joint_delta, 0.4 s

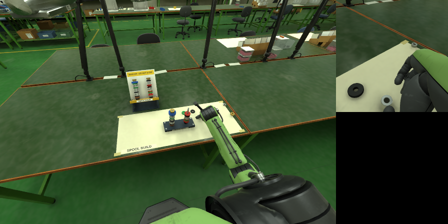R joints 10 29 98 -74 83, 558 -394 53, 41 15 -90, 34 -94 0, 26, tips 16 18 106, 16 74 108, 6 44 74, -10 40 66. Torso joints 649. Base. Head -18 48. Camera 125 -25 663, 64 -21 -74, -31 -95 0

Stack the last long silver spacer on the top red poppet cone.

R491500467549499495t500501500i501495500m500500500r500500500 B500500500 E501499
